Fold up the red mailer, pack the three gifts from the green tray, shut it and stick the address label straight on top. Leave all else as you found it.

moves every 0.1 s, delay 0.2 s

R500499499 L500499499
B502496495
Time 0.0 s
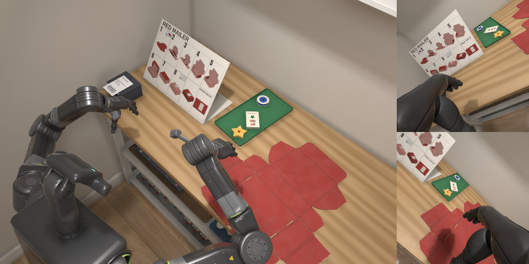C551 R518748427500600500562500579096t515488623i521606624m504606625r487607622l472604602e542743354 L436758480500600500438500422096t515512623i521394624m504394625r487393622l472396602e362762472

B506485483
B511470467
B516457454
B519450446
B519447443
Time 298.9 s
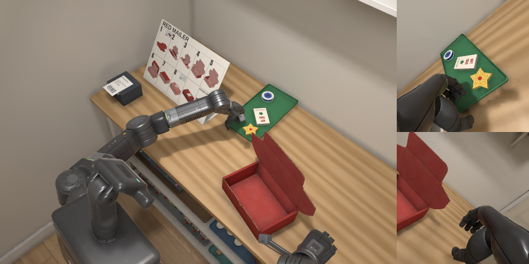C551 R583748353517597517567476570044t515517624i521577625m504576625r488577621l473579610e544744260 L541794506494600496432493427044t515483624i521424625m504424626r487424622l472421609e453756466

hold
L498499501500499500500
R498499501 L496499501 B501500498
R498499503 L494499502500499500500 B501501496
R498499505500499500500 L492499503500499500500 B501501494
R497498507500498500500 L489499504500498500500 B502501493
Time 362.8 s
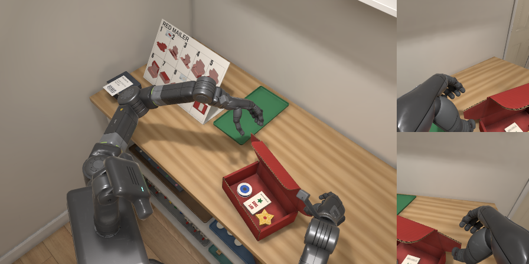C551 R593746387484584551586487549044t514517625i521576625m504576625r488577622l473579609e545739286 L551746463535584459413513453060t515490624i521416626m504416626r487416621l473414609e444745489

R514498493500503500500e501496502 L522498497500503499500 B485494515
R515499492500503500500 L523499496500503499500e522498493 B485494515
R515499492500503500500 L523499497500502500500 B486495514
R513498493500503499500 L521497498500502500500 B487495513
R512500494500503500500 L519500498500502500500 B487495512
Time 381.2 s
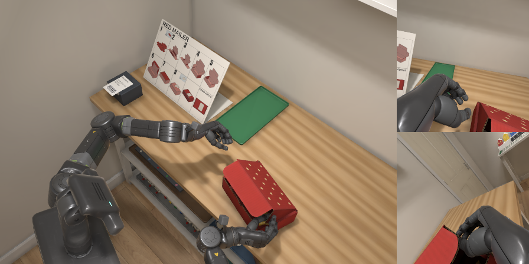C551 R564774389563519575577499436000t515537624i521552626m504552624r488550622l473550609e533775296 L531756453565569469451507413014t515468624i521439626m504439626r487438622l473436609e422757474

L517497494507512508500
R500499499 L517498493507512508500
L517498493507512507500
L517497493507512507500
L517497493507512508500
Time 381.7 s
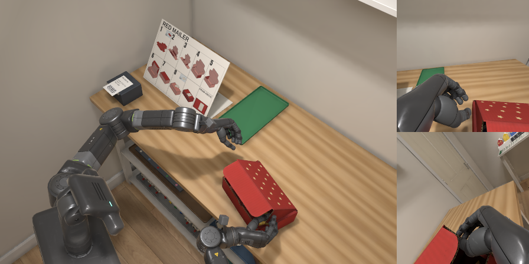C551 R564774389563519575577499436000t515537624i521552626m504552624r488550622l473550609e533775296 L539755450547582466432508427014t515468624i521439626m504439626r487438622l473436609e432752471

L517498493507512508500
L518498492507512508500
L518500491507512507500
L519503487508512506500
L520508483508512506500
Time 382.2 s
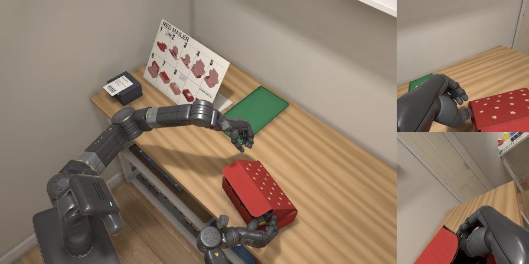C551 R564774389563519575577499436000t515537624i521552625m504552624r488550622l473550609e533775295 L548755447527591468417505445014t515468624i521439626m504439626r487438622l473436609e445746466

L522509480508512506500
L522511480509512505500
L521511480509512505500
L520512479508511505500
L518513478507510504500e522494479
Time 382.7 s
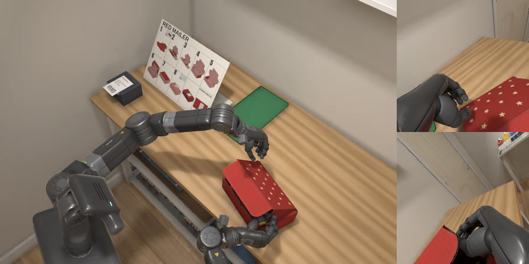C551 R564774389563519575577499436000t515537624i521552625m504552624r488550622l473550609e533775296 L558760438511597478406503466014t515468624i521439626m504439626r487438622l473436609e459743455

L514514479505507502500
L510513481
L505510486501501500500
hold
hold
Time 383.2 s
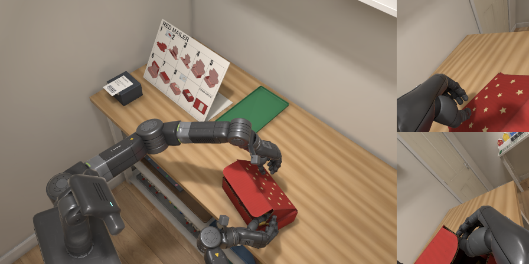C551 R564774389563519575577499436000t515537624i521552625m504552624r488550622l473550609e533775296 L566767428503599486402500478014t515468624i521439626m504439626r487438622l473436609e467742448

hold
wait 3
L498499500
hold
hold
hold
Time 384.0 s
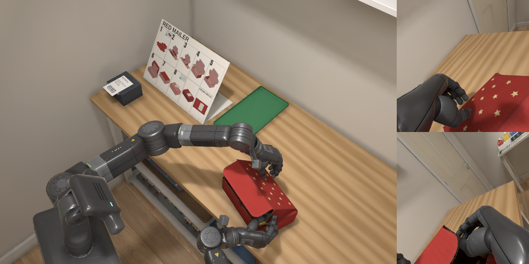C551 R564774389563519575577499436000t515537624i521552625m504552624r488550622l473550609e533775295 L566768427503599486402500478014t515468624i521439626m504439626r487438622l473436609e467743448

L498501499500499500500t500495500i500506500m500506500r500505500l500505500
L496503499
L495504499t500495500i500507499m500506499r500506500l500505500
L495504498t500495500i500507499m500506499r500506500l500505500
L495503499500499500500t500496500m500505500r500506500l500505500
L496502499t500496500l500505500
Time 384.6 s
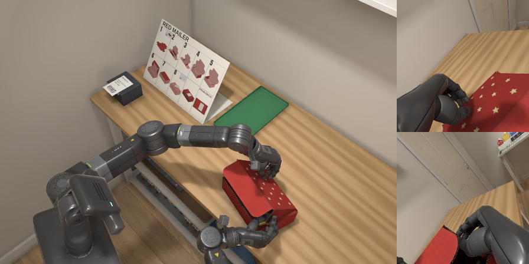C551 R564774389563519575577499436000t515537624i521552625m504552624r488550622l473550609e533775295 L565770427503599486403500478003t515463624i521445625m504445625r487444622l473441609e466744449

L497502500t500501500i500501500m500500499
Lt500492497i500507498m500502498
Lt502481492i499513495m500505497
Lt503471485i498519491m501509496
Rt501511496i500495498r500498499 Lt504471484i498519491
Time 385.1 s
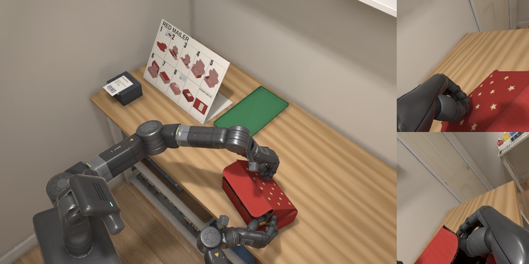C551 R564774389563519575577499436000t515537624i521552625m504552624r488550622l473550609e533775295 L564771427503599486403500477000t516458624i521447626m504449624r487449622l472447609e465744450

R499499500t500506498i500498499m500499500r500499500 L498498499
R498499501t500499500i499500500m500499500r500501500e497506501 L496497498i498519491
R497498500i500501500m500501500l500501500 L496497498t505474486
R496498498t500498500i500502500m500502500r500502500l500502500e495509498
R493497494t500498500i500502500m500503500r500503500l500503500e494512496 L498500500
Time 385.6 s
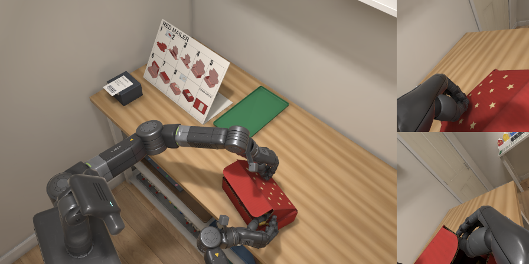C551 R564774389563519575577499436001t515536625i521553626m504552624r488551622l473550609e533776296 L563771427503599486403500477000t514453622i520448626m505451624r487449622l472447609e464745450

R491495489t500498500i500503500m500504500r500504500l500504500e493514493
R490494485t500496500i500507500m500506501r500507499l500507500e492514490
R491493483m500506501r500508499l500510500e491514488
R493494485498499500500r500507500l500508500e492512488
R495494489495497502500t500501500l500506500e494509488
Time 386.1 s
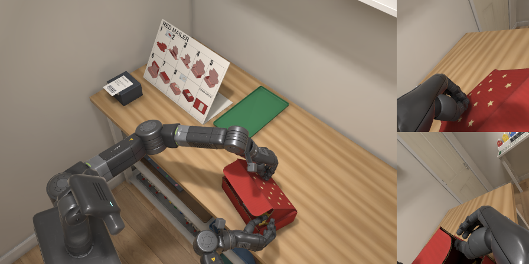C551 R560772384563519576577499436011t515532625i521558625m504558625r488556621l473556609e529783291 L563771427503599486403500477000t514453622i520447626m505450624r487449622l472447609e464745450

R497492490492494503500m500501500 L499500499
R498491488490492504500 L498501499
R498490487488491505500 L497501499
R498490487487491505500 L497502499
R496489490487491503500 L498502499
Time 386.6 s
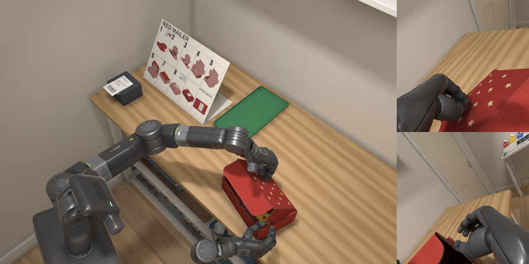C551 R559769378554531578583496444014t515532625i521561625m504561625r488562622l473563609e529781283 L563771426503599486403500477000t514452622i521447626m505450624r487449622l472447609e464745451

R493489495486492501500 L498502499
R490489499486492499500 L497503499
R489489501486492498500 L497503499
R490489501485493497500e510479503 L497503499
R489489502485493497500
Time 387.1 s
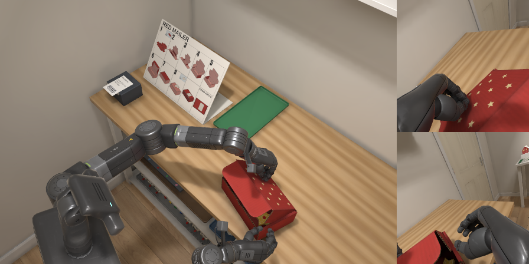C551 R555765375542552575590487459014t515532625i521561625m504561625r488562622l473564609e532773279 L562772426503599486403500477000t514452622i521447626m505450624r487449622l472447609e464745451

R489489502485493497500 L497503499
R489489502485492497500
R489490503485492497500 L497503499
R489492506486493496500
R490494510487493494500e505486513 L498502500
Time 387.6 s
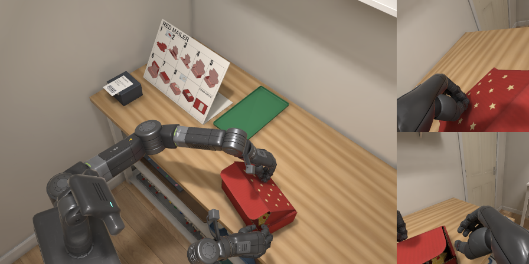C551 R550761375536567565593474475014t515532625i521561625m504561625r488562622l473564609e536765282 L561772426503599486403500477000t514452622i521447626m505450624r487449622l472447609e463746451

R490497514488492493500
R490498516488492492500
R490499517488492492500
R490498518488492492500
R490498517488492492500
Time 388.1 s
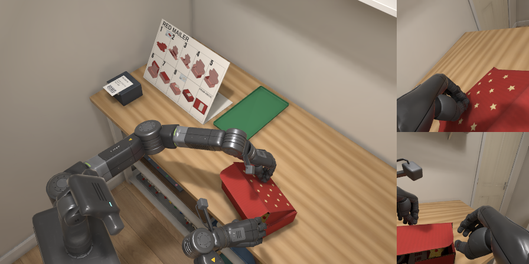C551 R545760380536577552592461495014t515532625i521561625m504561625r488562622l473564609e538758289 L561773426503599486403500477000t514452622i521447626m505450624r487449622l472447609e463746451

R489498517488492492500e503487518
R489499517488492492500 L498501499
R490499518489492492500
R490500519489492491500
R491503523489491491500
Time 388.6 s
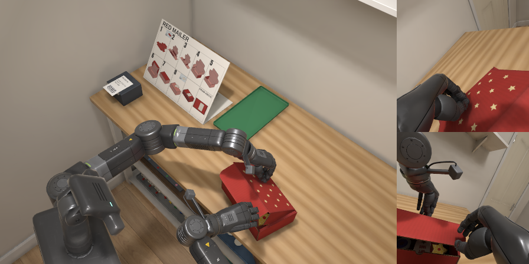C551 R540760389541583538584449520014t515532625i521561625m504561625r488562622l473564609e540752301 L561773426503599486403500477000t514452622i521447626m505450624r487449622l472447609e463746452

R491506527491490492500e498493520
R491508528493491494500
R493507524495492495500
R495505516496494496500
R497502507
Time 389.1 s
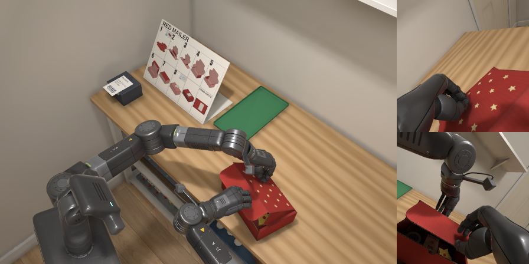C551 R537762401547583532572444540014t515532625i521561625m504561625r488562622l473564609e539749310 L561773426503599486403500477000t515452622i521447626m505450624r487449622l472447609e463746452

hold
hold
hold
R501500501501500499500t500506500i500495500m500495500r500495500l500495500
R502501503502501499500
R502503503502501498500t500506500i500494500m500495500r500494500l500495500
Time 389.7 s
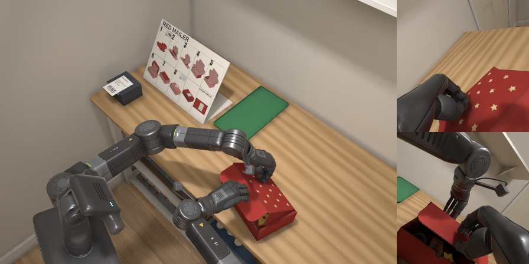C551 R536764405548582531568443546013t515532625i521561625m504561625r488562622l473563609e538749313 L561773426503599486403500477000t515452622i521447626m505450624r487449622l472447609e463746452

R501505502502500498500t500506500i500494500m500495500r500494500l500494500
R501507500502500497500t500505500i500494500m500495500r500494500l500495500
R501507500503500496500i500496500m500497500l500495500
R501507501504500495500t501510497i500494498m500498499
R501508501504500494500t502520492i499488495m500495498e500505498
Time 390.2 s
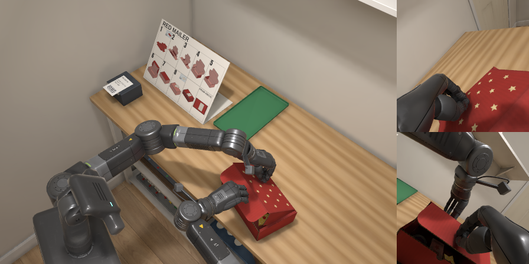C551 R537766406552579534566438543000t515541625i521553626m504553625r488552622l472555609e538752312 L561773426503599486403500477000t515452622i521447626m505450624r487449622l472447609e463746452

R502508501504500494500t504528487i498484493m500493497
R503507501504500494500t505533483i498481491m501492496
R503506501504500494500t505527486i499483492m501494496
R503506501504500494500t505524489i502484493m501495497 L499500499
R504506502504500494500t504523488i499483493m500494497 Lm500508496
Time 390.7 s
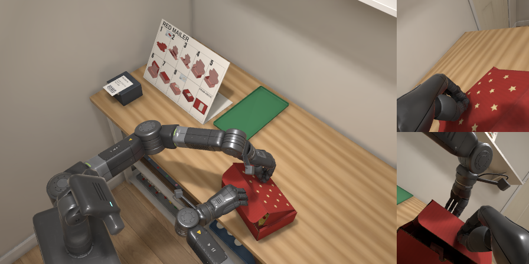C551 R538770407558571539560430539000t513546623i517553626m504550625r488551622l472553609e538754312 L561773426503599486403500477000t515452622i521447626m505450624r487449622l472447609e463746452

R504506502504500494500t505527486i497483492m500493497 L499500499
R505505502503500495500t505526486
R504504502503500496500t504521489i496486493m501494497
R504503502503500496500t504518491i496489495m501495498
R504503502503500496500t504520489i497487494m501494497
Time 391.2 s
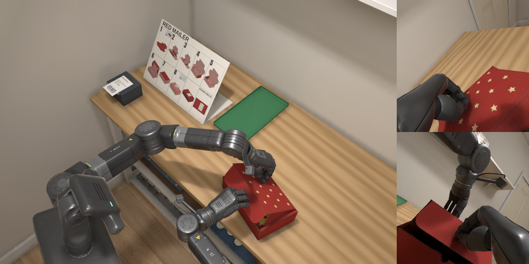C551 R541772408566562544551421534000t514550622i523549625m503550624r488551622l472553609e537758311 L561773426503599486403500477000t514452622i521447626m505450625r487449622l472447609e463747452

R504502502502500497500t506523488i499484493m501493497 Lt505476487
R503502501501500498500t505521489i498485493e500499501 Lt504480490i499518492m500507497r500504500l500504500
R503502501501500498500i497487494 Lt503485493i499515494m500505498
R503501501502501498500t505518491i499487494m501494497 Lt503486493r500500499l500499500
Ri498488494 Lt503490496i500513495m500504498l500498500
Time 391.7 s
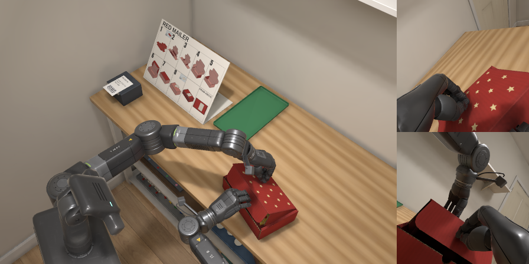C551 R542773409569556546547417531000t512551622i520549625m503551625r488551622l472553609e537760311 L561773426503599486403500477000t514452622i520447626m504450625r487449622l472447609e463747452

Ri495490495 Lr500501500l500499500
R501500500t504519489i495490495 Lt502491496i499512495r500499501l500499500
Rt504521488i496488494m501494497 Lt502489495i498512495
R501500500t506522487i498486493m501493497 Li498513495r500498500
Rt506523486i499485492m501492496 Lt503487495i499514495
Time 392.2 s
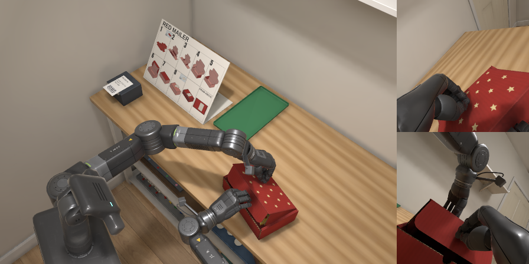C551 R542774409570554546546416529000t513552621i521548624m503551624r488551622l472553609e537760312 L561773426503599486403500477000t514452622i521447626m504451625r487451622l472448609e463747452

Lt503486494i499515494
R502500501i497486493 L498501499m501505498
Rt506522487m502492497 Lt503487495i499514495m501504498
R503500501 L498501499t503486493i499516494m501505497r500504500l500503500
R502501501 L497501499t503491496i500513495m501504498l500504500
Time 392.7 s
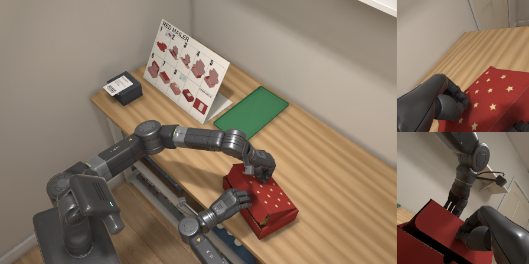C551 R543774410570554546546416529000t513553621i522547624m503551624r488551622l472553609e537760312 L561773426503599486403500477000t514452622i520446627m504450625r487449622l472447609e463747452

R502502501 L497502498t502497499i499510497m500503499
R501503501 L497502498t502500500i500508497m500502499
R501503501 L497502498
R501502501 Li499507497r500496500l500496500
L498502499t502497499i499509497
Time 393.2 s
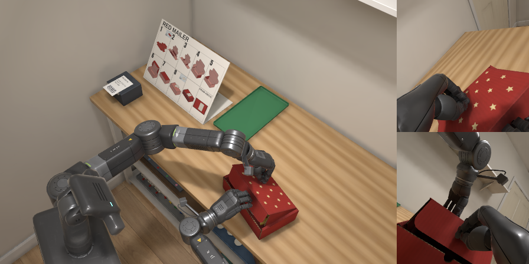C551 R543775410570554546546416529000t514553621i522547624m504550624r488551622l472553609e537761311 L560773425504599486403500477000t514452622i521446627m504450625r487453622l472451609e463747452

Lt502496499m501503499
Lt502495498i499510496
Lt502494498i499511496
Lt502493497m500504498
R501501501 L498502498t502491497i498512496
R500503501 L497503498t502490496
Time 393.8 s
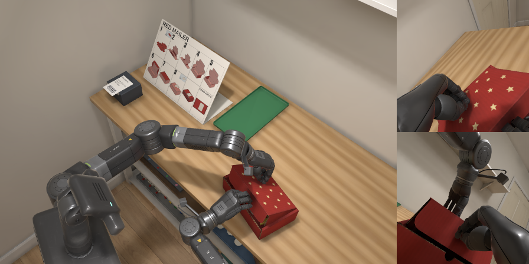C551 R543776410570554546546416529000t514553621i523547624m504550624r488551622l472553609e537761311 L560774425503599486403500477000t515452622i522447626m504450625r487449622l472447609e463747452

R500505500 L497504498t502491496i498512495
R500505500 L497504498t502494497i499511496
R500505500 L497504498t502492497
R500506500 L497504498t503487494i498513494m501506497
R500506500 L497505498t503485493i498514494
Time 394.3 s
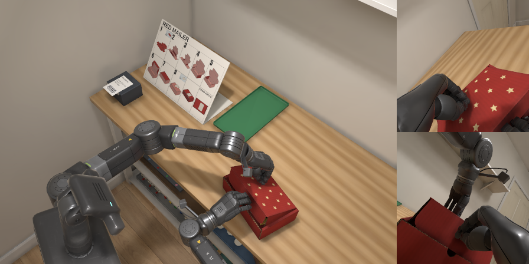C551 R543778409570554546546416529000t514553621i523547624m504550624r488551622l472553609e536763311 L560775425503599487403500477000t514452622i522447626m504449625r487449622l472447609e462748453

R500505501 L497505498
R500504501e500498501 L497504499t504483492i498515494m501507497
R500503501 L497504499t504483491i497515493
R501501501 L498504499t504482491i497516493
Lt504481490i498517492m500508496
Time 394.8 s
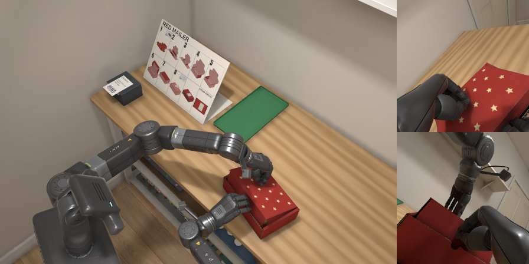C551 R542781409570554546546416529000t514553621i523547624m504550624r488551622l472553609e536764311 L559776424503599487403500477000t514451622i522447626m504449625r487449622l472447609e462748453

Lt504480490
Lt505479489i498518492m501509496
Rt505521488 Lt506478489i499519492
Lt506477487i500520491
Lm500510495
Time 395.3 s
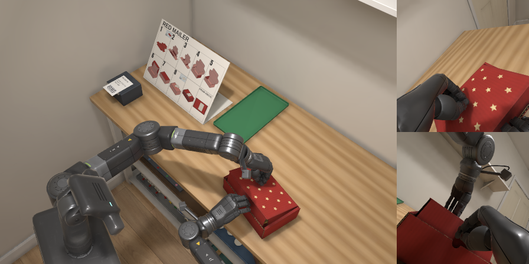C551 R542782409570555546546416529000t514553621i523547624m504550624r488551622l472553609e536764311 L559776424503599487403500477000t513450622i519446626m504449625r487449622l472447609e462749453

Ri497487494 L499502498t505478488i499520491m500509495
hold
Rt505520489m501493497 Lt506480489i499518492m502508496
Rt505519490i498487494m501494497 Lt506478488i499519491m502509496
Rt505518490i499488494 Lt506478487
Rt505517491 Lt506477487i499520491
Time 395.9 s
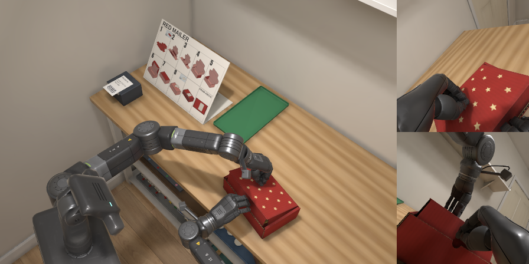C551 R542782409570555546546416529000t513552621i521548625m504551624r488551622l472553609e536764311 L559776424503599487403500477000t513450621i520447626m503449625r487449622l472447609e462749453

Ri496490495 Lt505476486m500510495
Rt505520489i497487494m501493497 Li497519491
Rt505521488i498486493 Lt505477487
Ri499485493 Lt505480489i498517492m502508496
Rt504516491i497489494m501494497 Lt505481490
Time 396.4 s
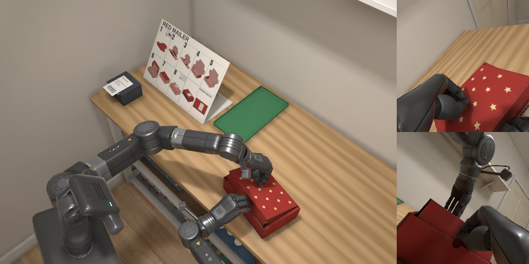C551 R542782409570555546546416529000t514554621i522547624m504551624r488551622l472553609e536764311 L559776424503599487403500477000t513449621i522449626m503449625r487449622l472447609e462749453

Ri497490495 Lt505480489m502508496
Ri498488494 Lt506477487i499519491m501510496
Rt505520488i498486493m501493497
Rt504520487 Li499519491
Ri499485493m501492497 Lt506481490i499516493m502508496
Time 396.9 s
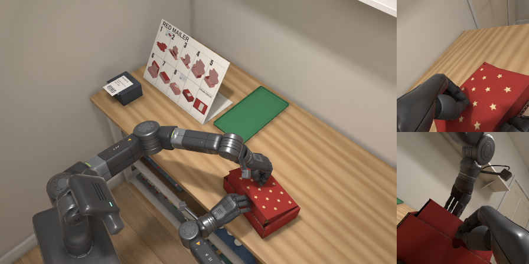C551 R543782409570554546546416529000t514555620i523547624m504551624r488551622l472553609e536764311 L559776424503599487403500477000t512449621i520449626m503449625r487449622l472447609e462749453

Rt506520488 Lt505483491i498514493
Rm501492496 Lt505482490i499515493
Rt505517491i498488494m501493497 Lt506479488i499517492m501509496
Rt504515491m501494497 Lt506477487i498517492m501510496
Lm501510495
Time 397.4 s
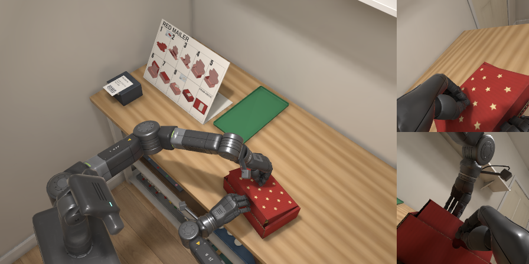C551 R543782409570554546546416529000t514555620i522547624m503550624r488551622l472553609e536764312 L559776424503599487403500477000t512450621i520450625m504449625r487449622l472447609e462749453

hold
Rt506519489i500486493m502493496 Lt505478487
Ri500485493
R498498498
R496498497t506519489i499486493 L500501500t506478487
R492497495
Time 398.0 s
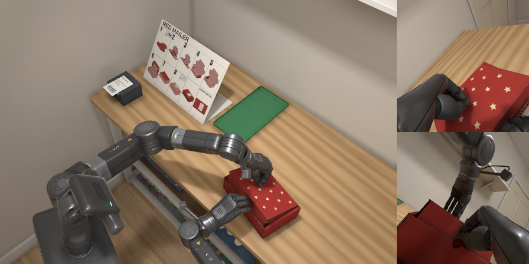C551 R543782409570555546546416529000t513556619i521547624m503550624r488551622l472553609e536764312 L559776424503599487403500477000t513449621i522451625m504449625r487449622l472447609e462749453

R492495492499499500500 L499502500
R496492488498498503500m502492496 L499503500
R501489484497496506500 L499505500
R503485478496495508500 L498505500
R505483474495494509500e507477462 L498504500
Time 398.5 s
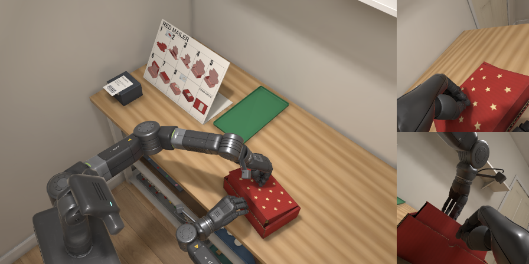C551 R540779405568557546548418532000t513556619i521547624m503551624r488551622l472553609e537763309 L559777424503599486403500477000t513449621i522451625m504449625r487449622l472447609e462749453

R505482473494493510500 L498504500
R507483476494493511500 L498506499
R513486479494493510500
R520486482494493510500 L499504500
R523486483493493509500e495474463 L499504500
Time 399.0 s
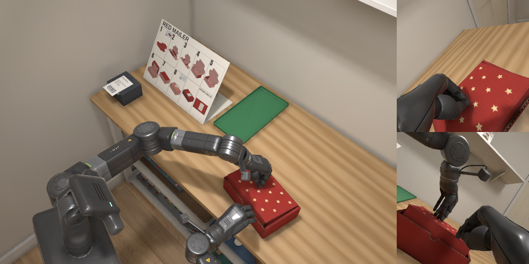C551 R544771392549573547557432546000t514556619i521547624m504551625r488551622l472553609e539750285 L558779424503599487403500477000t513449621i522451625m504449625r487449622l472447609e461750453

R523486483493494509500 L498505499
R523487483493494510500 L498504499
R523486483493493510500 L498503500
R522486483493493510500 L498504500
R522486483494493510500 L499504499
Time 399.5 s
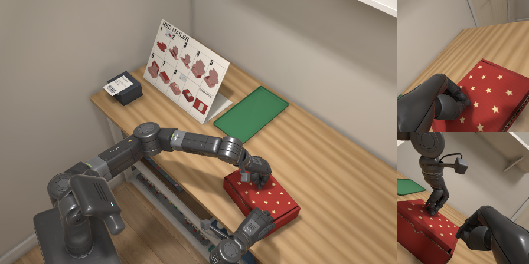C551 R554766384532585543561447559000t514556619i521547624m504551625r488551622l472553609e536741271 L558780424503599487403500477000t513449621i522451625m504449625r487449622l472447609e461751454

R522486484494493509500e492481487 L499504499
R522487485494494509500 L498504499
R518488487494495508500 L498504500
R513493490496496506500 L498505500
R505496496498497503500
